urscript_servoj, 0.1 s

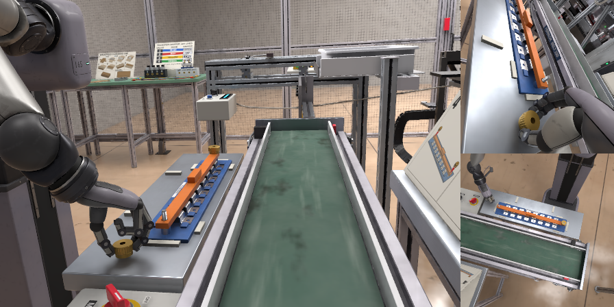R joints 131 69 -8 73 8 -42 -111, 403 -469 863, -1 0 -100, 76 65 0, 23, tips 13 22 104, 20 58 105, 5 57 105, -8 34 53. Torso joints 830. Base. Camera 656 -964 1138, -16 95 -26, 99 15 -5
servoj([2.2797, 1.2123, -0.1400, 1.2822, 0.1456, -0.7376, -1.9333])
rq_move(182)
set_thumb([0.013, 0.022, 0.104])
set_index([0.020, 0.058, 0.105])
set_middle([0.005, 0.057, 0.105])
set_ring([-0.008, 0.034, 0.053])
set_torso([0.830])
set_base([0.000, 0.000, 0.0000])

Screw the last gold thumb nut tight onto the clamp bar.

servoj([2.3308, 1.1790, -0.1720, 1.2537, 0.1014, -0.8538, -1.9583])
rq_move(229)
set_thumb([0.015, 0.039, 0.099])
set_index([0.019, 0.048, 0.103])
set_middle([0.005, 0.049, 0.102])
set_ring([-0.008, 0.034, 0.051])
set_base([0.000, 0.000, 0.0002])
